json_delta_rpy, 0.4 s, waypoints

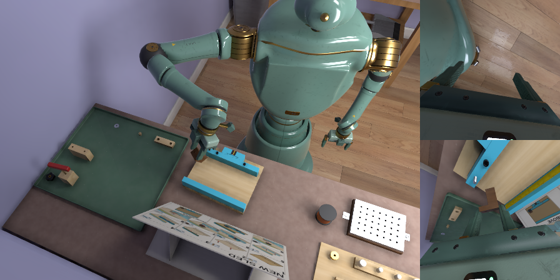R 450 -344 924, 21 -29 -93, 80 60 0, 39. L 21 302 416, 0 0 -100, 0 100 0, 110. Base. Camera 975 -176 1871, -52 -12 -85, -17 99 -3

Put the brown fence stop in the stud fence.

{"right": {"position": {"x": -19.1, "y": 25.4, "z": 5.9}, "rotation": {"roll": -16.2, "pitch": -11.6, "yaw": -31.6}, "grip": 0.26}, "left": {"position": {"x": 0.2, "y": 0.1, "z": -0.1}}, "base": {"forward": -0.1, "left": 0.2, "turn_left": 0.0}}
